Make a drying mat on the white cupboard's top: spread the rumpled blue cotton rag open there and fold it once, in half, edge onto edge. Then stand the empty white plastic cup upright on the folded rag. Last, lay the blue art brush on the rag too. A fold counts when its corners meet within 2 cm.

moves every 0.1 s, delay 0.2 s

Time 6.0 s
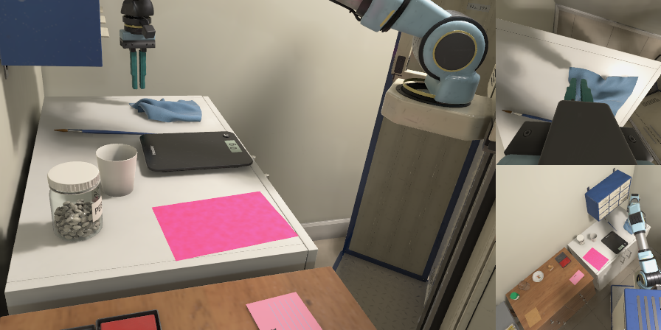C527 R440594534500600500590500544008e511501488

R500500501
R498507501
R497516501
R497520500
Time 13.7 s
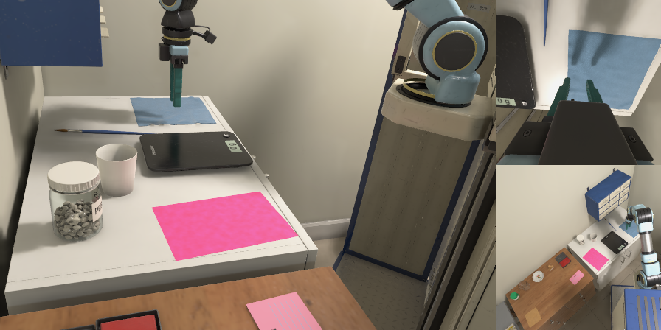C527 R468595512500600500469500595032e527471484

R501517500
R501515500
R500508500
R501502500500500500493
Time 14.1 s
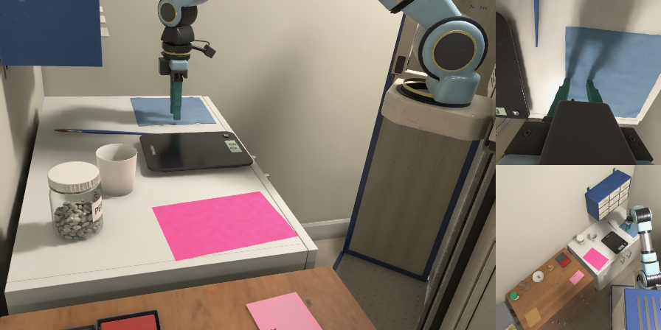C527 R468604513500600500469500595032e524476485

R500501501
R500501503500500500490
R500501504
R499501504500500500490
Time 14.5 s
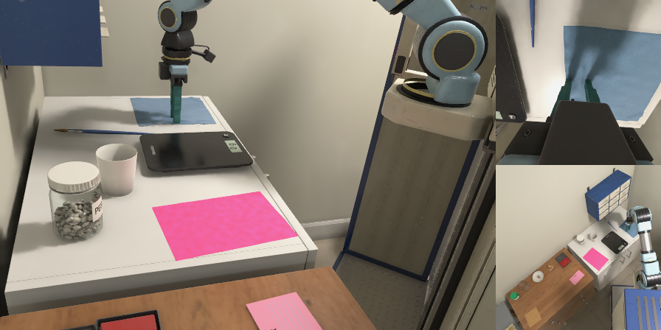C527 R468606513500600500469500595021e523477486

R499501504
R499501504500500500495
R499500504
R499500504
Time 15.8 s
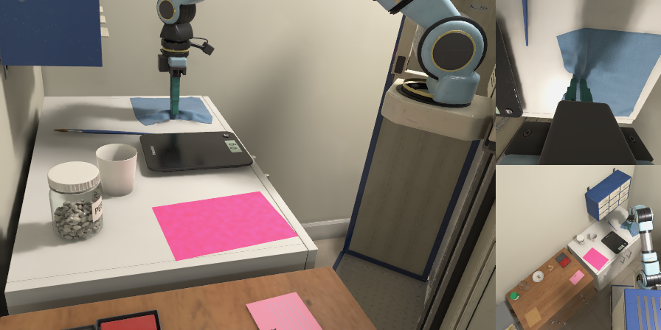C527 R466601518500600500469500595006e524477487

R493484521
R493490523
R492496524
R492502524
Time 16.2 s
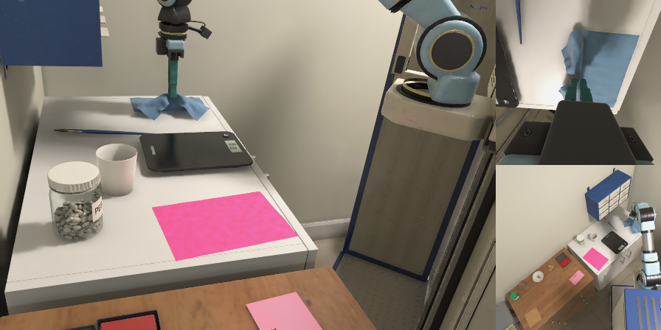C527 R464593526500600500469500595006e526475490

R493507524
R493511522
R494516518
R495517513
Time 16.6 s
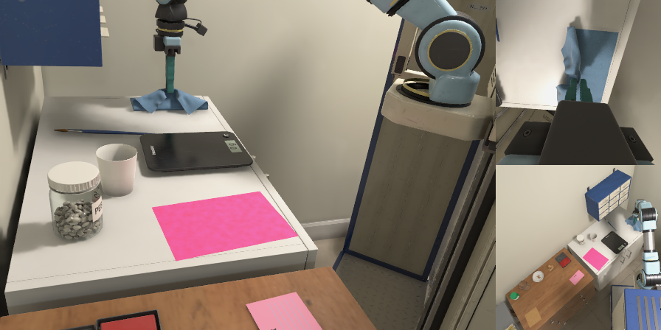C527 R460596538501600500469501595006e523483498

R497515509
R499509505
hold
hold
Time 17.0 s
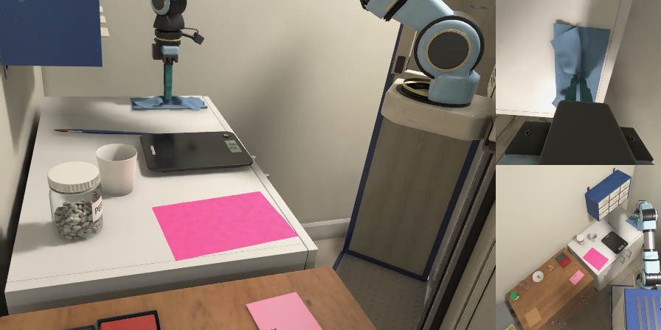C527 R458603542501600500469501595006e521489502

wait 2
R500499502500500500507
R499499504500500500516
R499499505
R499498505
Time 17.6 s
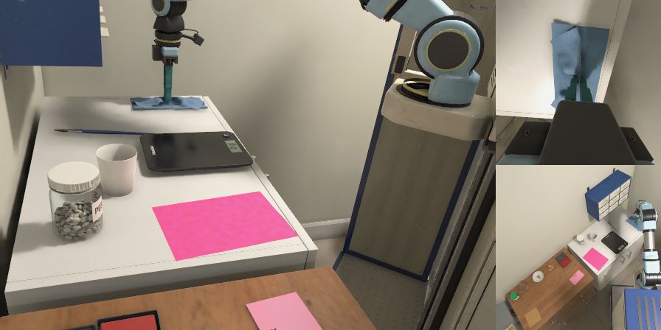C527 R458602542500600500469500595009e521490502

R499490504
R500483500500500501491
R504484487
R507490475500500500490
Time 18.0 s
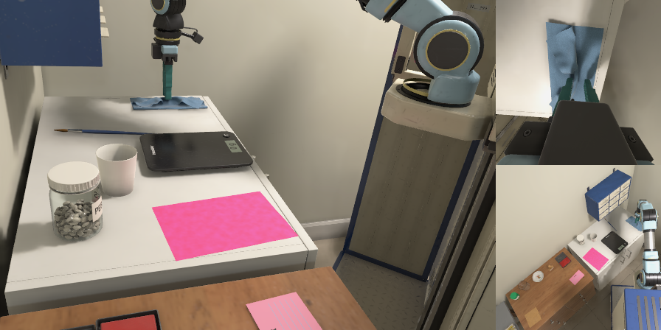C527 R457600544500600500469500595022e522488502

R508499473
R507506479
R504512487
R502516495
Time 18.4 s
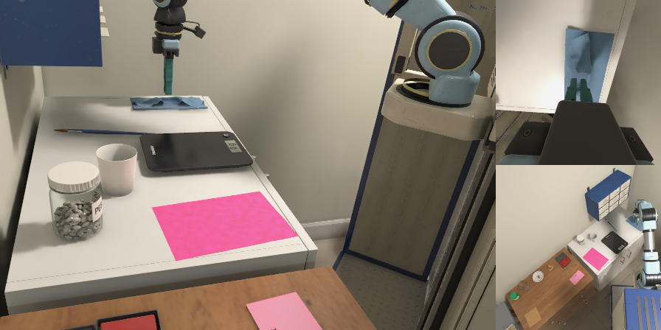C527 R460597536500600500469500595006e523483498

R501517499
R501514500
R501508500
R500502501
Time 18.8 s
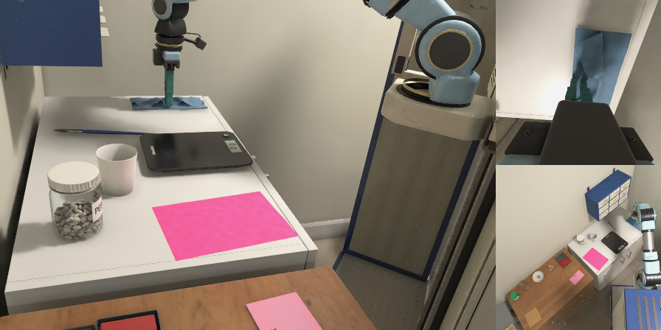C527 R460604533500600500469500595006e522485497

R498501507
R496501515
R494501521
R492501525
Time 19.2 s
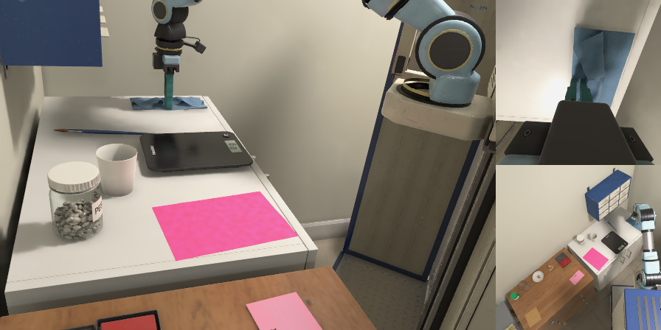C527 R460605535500600500469500595006e521488499

R491501527
R492502527
R492502526
R492502526
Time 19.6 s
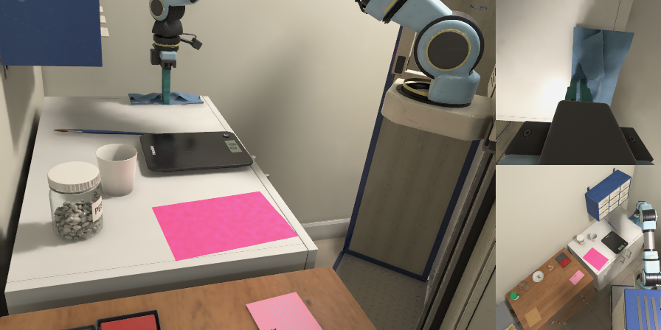C527 R457605544500600500469500595006e520493503

R494502522
R496502518
R498502510
hold
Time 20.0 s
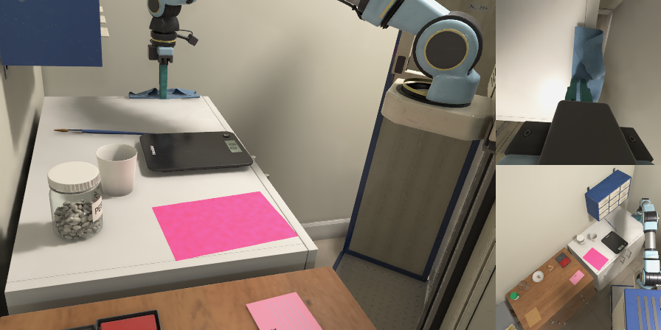C527 R453605554500600500469500595006e519501509

R501502501500500500497
hold
hold
R501502500501500500508
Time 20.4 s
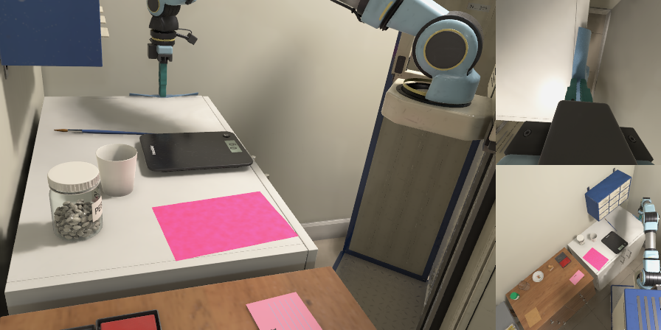C527 R452605557500600499469500595001e519503511

hold
hold
hold
hold
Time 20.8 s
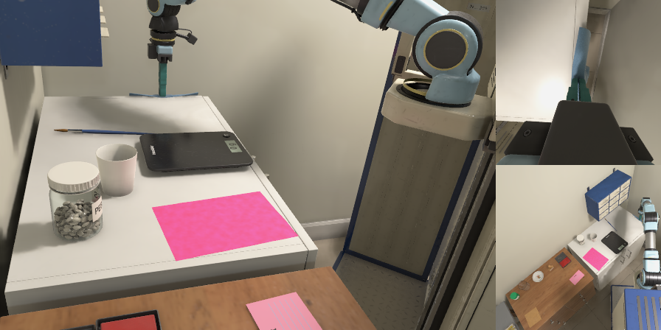C527 R452605557500600500469500595005e519503511

hold
hold
R504502491
R508502482
R510502474e500481483
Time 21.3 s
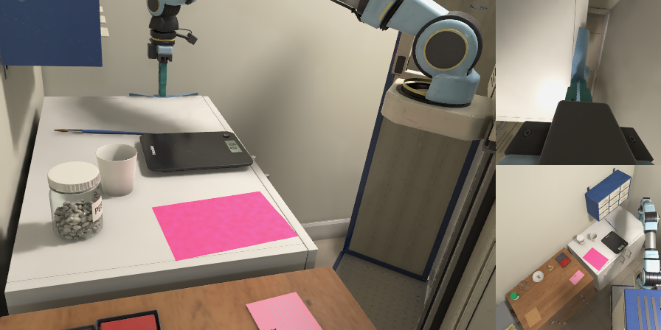C527 R452605557500600500469499595005e519502510

R512501469e500479480
R513501466499499499500
R513501467
R513501466
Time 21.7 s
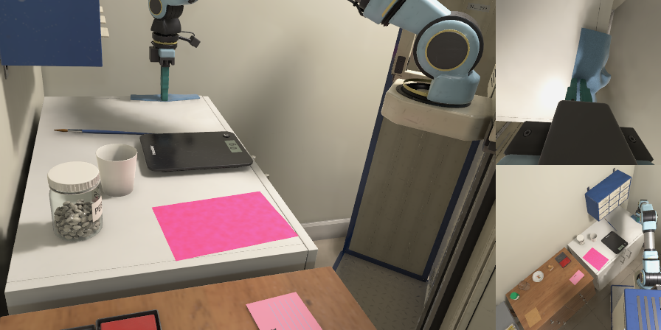C527 R456605545500600500469499595006e520492502

R513501466
R513501467
R512501468
R510501473
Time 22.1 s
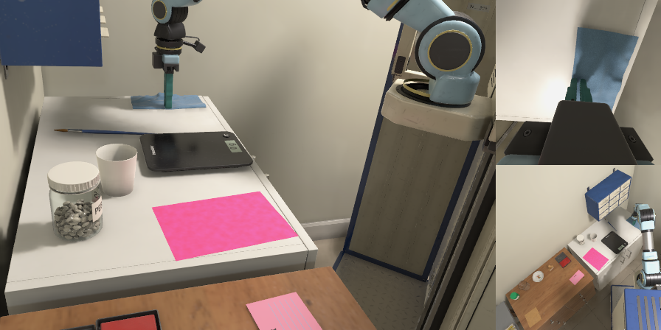C527 R461605531500600500469500595006e521484494

R508501479
R505501489
hold
hold
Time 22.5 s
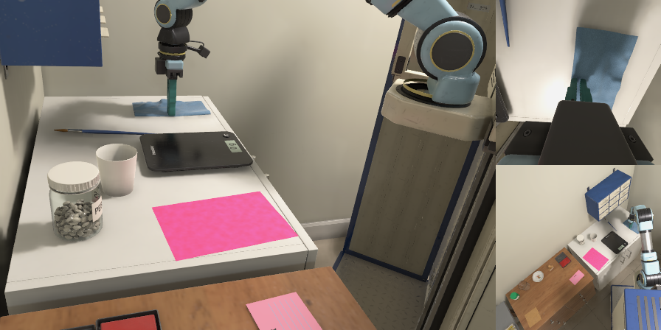C527 R464605521500600500469500595006e522481490

R501492499
R501481497500500500504
R500470491500501501500
R498466483499501503512
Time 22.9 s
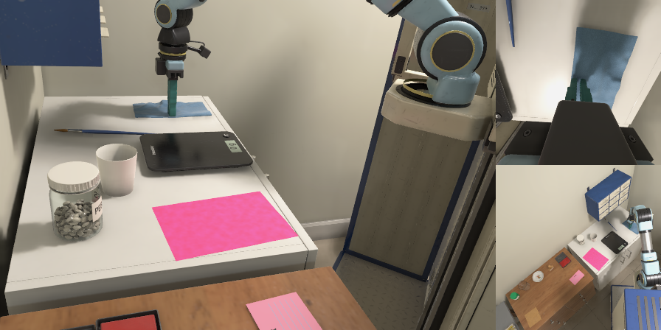C527 R464603520500600500469500595006e523478489

R496472469498501505500
R494482456498501506514
R493487451498501507500
R493488452497501507513
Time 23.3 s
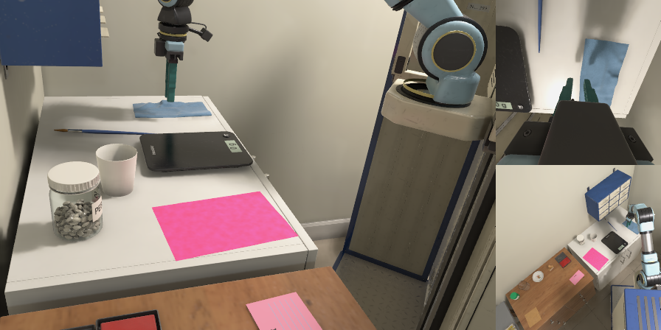C527 R463592512495600499470500595021e528470484

R493488452497501507500
R494488451498501507513
R494488451498501507500
R493488451497501508513
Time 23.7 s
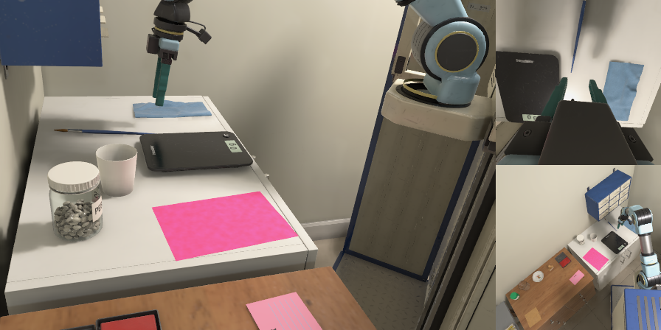C527 R459586488483598495472500596047e534462473

R493488451497501508500
R495489451498501507509
R497492451498501506500
R499495451498501504504
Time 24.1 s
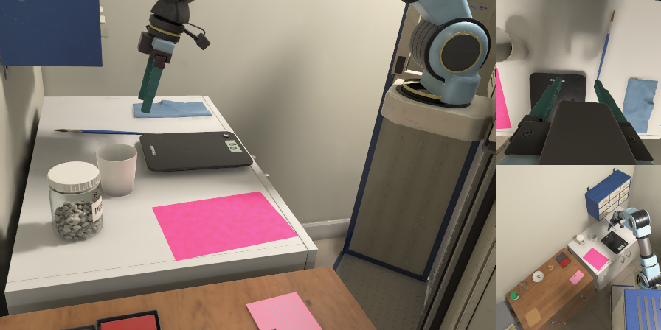C527 R455581466472596492473500596069e538458464

R501498451499500502500
R503500451500500501503
R504502452
R504502457
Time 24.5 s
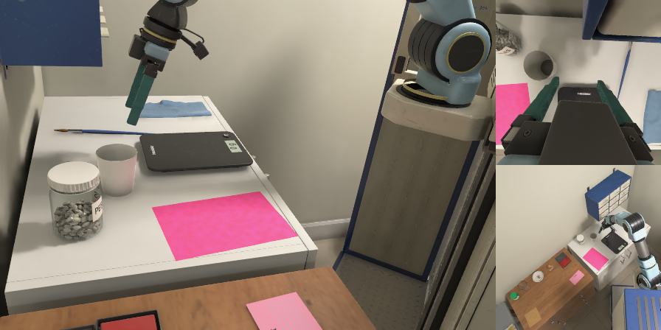C527 R454579447467594491474500597076e540457455

R504502467
R503501477
R501500489
hold
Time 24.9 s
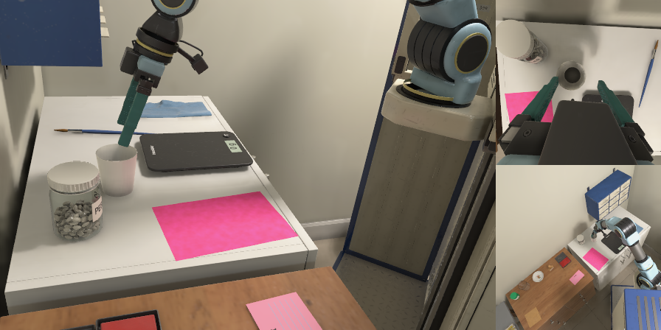C527 R456581428467594491474500597079e541459442

hold
R498509499
R495520498
R493527498
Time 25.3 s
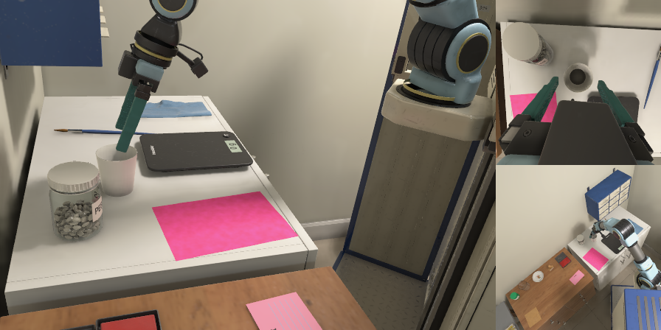C527 R456581425467594491474500597079e540460440

R491527498
R492525497
R494520498
R497510499
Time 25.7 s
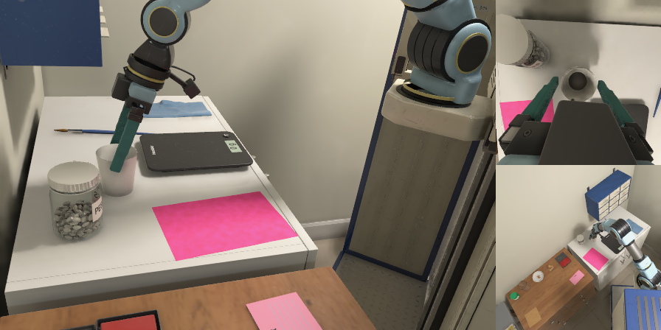C527 R452593424467594491474500597079e532468439

R500503500
R500499500
hold
hold
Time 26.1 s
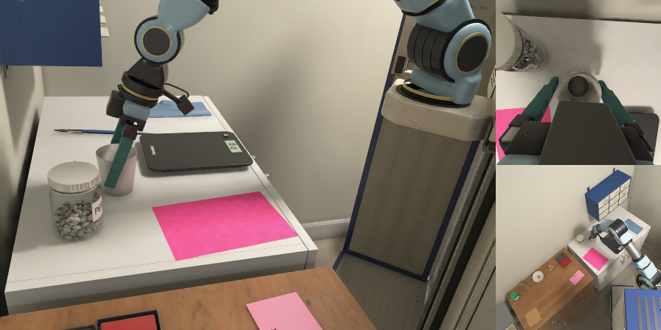C527 R451597424467594491474500597079e530470439

hold
hold
R500498501
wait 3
R501499500500500500497
R501499500500500500497
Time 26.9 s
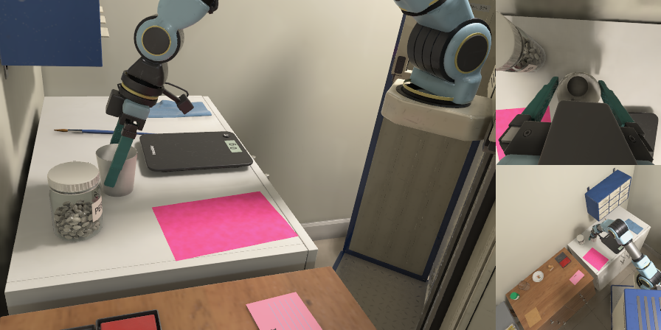C527 R450597424467594491474500597079e530470439

R501499500500500500497
R500500501500500500497
R500500501500500500497
R500499500500500500497
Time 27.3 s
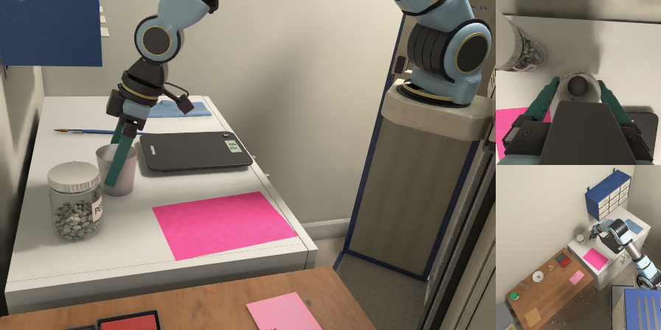C527 R451597424467594491474500597073e531470439

R501499500500500500497
R501499500500500500497
R500499500500500500497
R500499500
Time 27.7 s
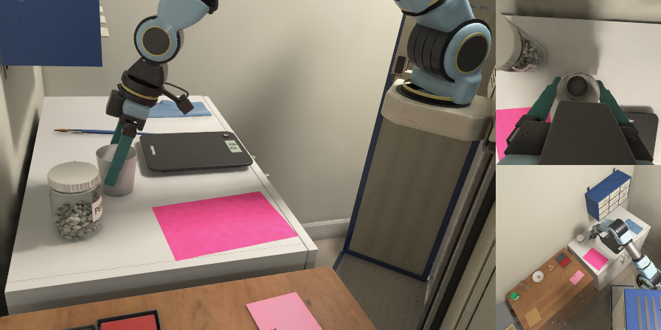C527 R451597424467594491474500597068e530470439

R501499501500500500497
R501499501500500500497
R500499500500500500497
R500499500500500500497
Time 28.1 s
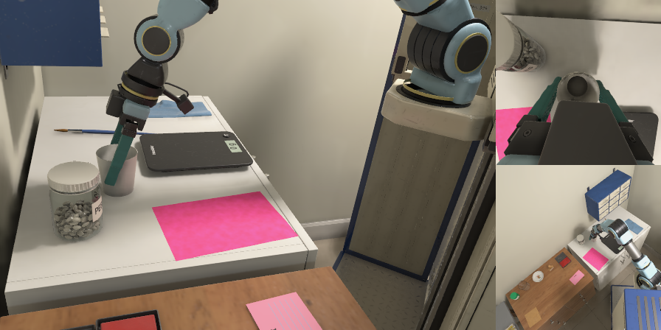C527 R451597424467594491474500597067e531470439

R501499500500500500497
R502494501500500500497
R505486502500500500497
R507479508500500500497
R507476517500500500497e513482511
R503481529500500500497e508485519
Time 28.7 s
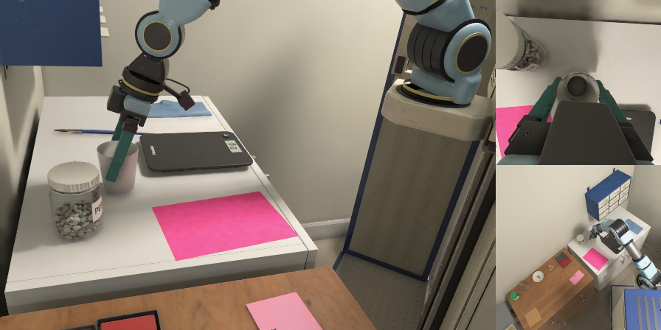C527 R452593425467594491474500597066e534466440

R499492541500500500497e499492529
R495499548499500500497e494497535
R494500550499500500497
R494500550500500500497
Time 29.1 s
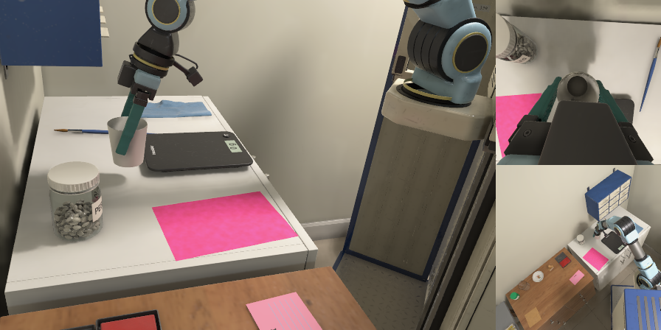C527 R453587439467594491475500597066e535462452

R494500550500500500497
R495500550500500500497
R495500550500500500497
R494500550500500500497
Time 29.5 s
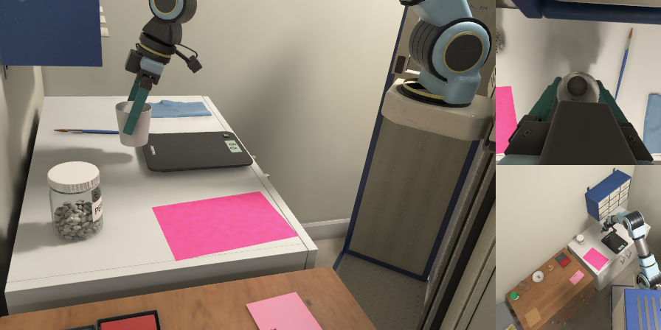C527 R450588462467594491474500597066e533463467

R494500550500500500497
R494500550500500500497
R494500550500500500497
R494500550500500500497
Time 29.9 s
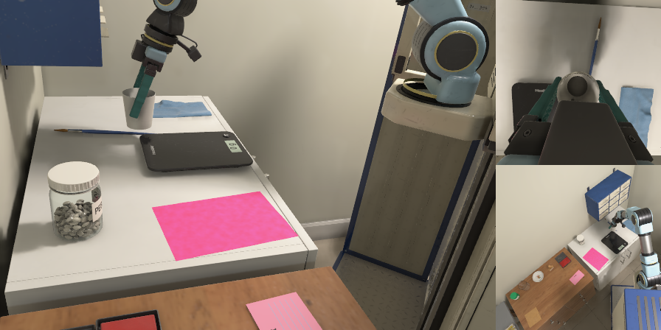C527 R449588481467594491474500597066e532464478

R495500550500500500497
R495500549500500501497
R494500550500500501497
R495501546500500500497
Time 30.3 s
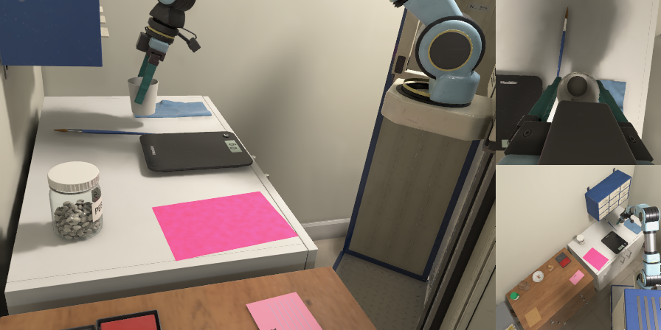C527 R446588504467594491474500597066e532469492

R496502537
R497505525500500500497
R499511513501500500497
R500513505501501501497
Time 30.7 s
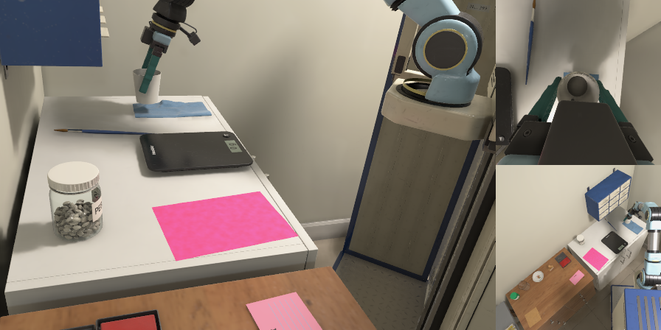C527 R444589523467594491474501597066e532475503

R500514502500501501497
R501510501500500500497
R501504499
hold
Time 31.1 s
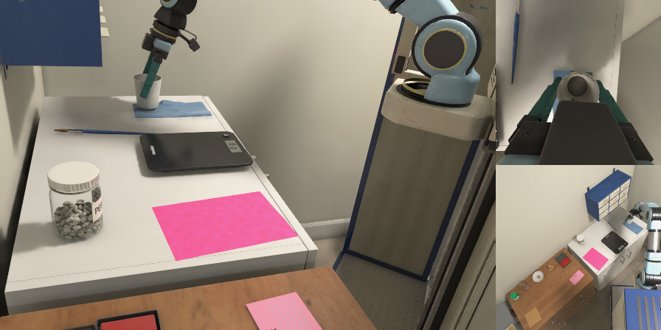C527 R444596527467594491474500597066e530480507

R501499500500500500497
R501499500500500500497
R500499500500500500507
R500499500
hold
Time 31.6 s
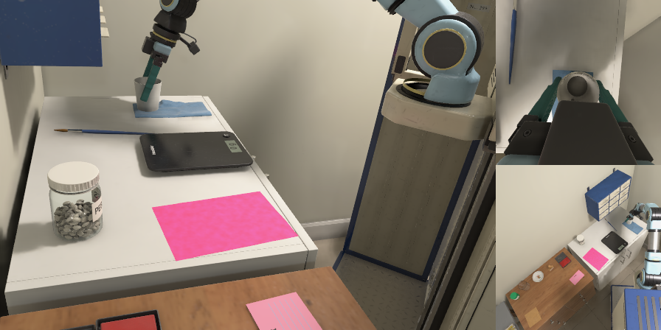C527 R444596527467594491474500597066e530480506

hold
R501499500500500500507
hold
hold
